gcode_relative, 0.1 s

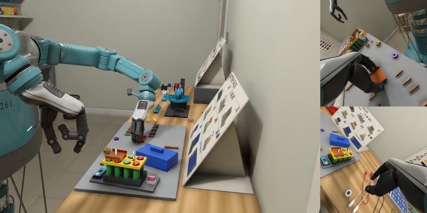R 440 -265 197, 0 0 -100, 97 24 0, 12, tips 15 28 125, 15 66 125, 6 44 74. L 478 223 25, 0 0 -100, 4 100 0, 47, tips 15 -15 125, 24 -77 125, 7 -77 125. Camera 700 -760 442, -14 95 -28, 99 15 2

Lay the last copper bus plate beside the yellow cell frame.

T1 G91 G1 X0.0 Y0.0 Z0.0 A0.0 B0.0 C0.0 S12.1
T2 G91 G1 X0.0 Y0.0 Z0.0 A0.0 B0.0 C0.0 S29.6
T2 M100 (thumb) 0.1 -4.4 -0.7
T2 M100 (index) -0.8 1.0 0.2
T2 M100 (middle) 0.3 4.3 0.1
